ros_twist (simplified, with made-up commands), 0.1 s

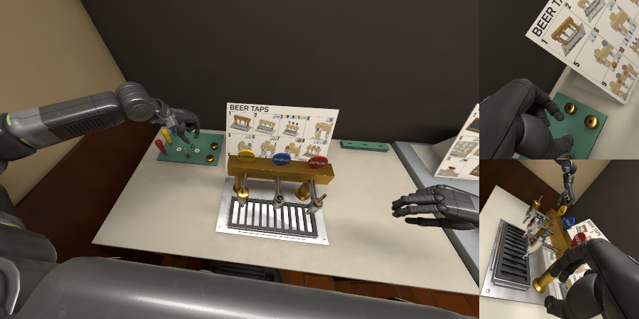R 251 -386 221, 14 38 -91, 31 86 40, 26, tips 15 26 124, 24 67 126, 7 68 126, -10 40 66, -21 39 60. L 471 233 205, 0 0 -100, -85 52 0, 11, tips 15 -28 124, 15 -66 126, 6 -43 74, -10 -40 66, -22 -39 59. Base. Head 7 52. Camera 75 8 625, 60 7 -80, 12 -99 0

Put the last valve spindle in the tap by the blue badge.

right_twist: {linear: {x: 0.000, y: 0.000, z: 0.000}, angular: {x: 0.00, y: 0.00, z: 0.00}}
right_gripper: {position: 0.026}
right_thumb: {thumb_x: 0.000, thumb_y: 0.000, thumb_z: 0.000}
right_index: {index_x: 0.000, index_y: 0.000, index_z: 0.000}
right_middle: {middle_x: 0.000, middle_y: 0.000, middle_z: 0.000}
right_ring: {ring_x: 0.000, ring_y: 0.000, ring_z: 0.000}
right_little: {little_x: 0.000, little_y: 0.000, little_z: 0.000}
left_twist: {linear: {x: 0.075, y: 0.116, z: -0.092}, angular: {x: 0.00, y: 0.01, z: 0.42}}
left_gripper: {position: 0.012}
left_thumb: {thumb_x: 0.000, thumb_y: 0.000, thumb_z: 0.000}
left_index: {index_x: 0.000, index_y: 0.000, index_z: 0.000}
left_middle: {middle_x: 0.000, middle_y: 0.000, middle_z: 0.000}
left_ring: {ring_x: 0.000, ring_y: 0.000, ring_z: 0.000}
left_little: {little_x: 0.000, little_y: 0.000, little_z: 0.000}
cmd_vel: {linear: {x: 0.000, y: 0.000}, angular: {z: 0.00}}
head: {pan: 0.00, tilt: 0.00}
